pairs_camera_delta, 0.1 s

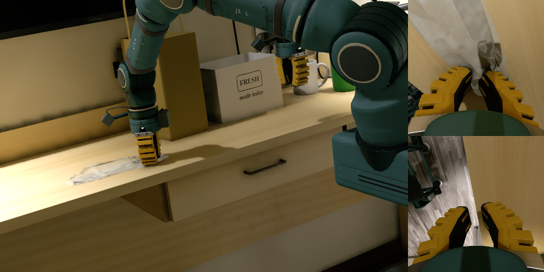R 218 -135 1652, 14 96 26, -50 -15 85, 18. L -122 48 1575, 14 95 29, 13 -30 94, 14. Camera 444, -14 -96 -26

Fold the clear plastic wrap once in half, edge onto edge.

R: position x=+0 y=+0 z=+0 rotation rx=+0.1 ry=+0.0 rz=+0.0 grip=-2 | L: position x=+0 y=+3 z=+1 rotation rx=+0.0 ry=-0.1 rz=+0.0 grip=-2
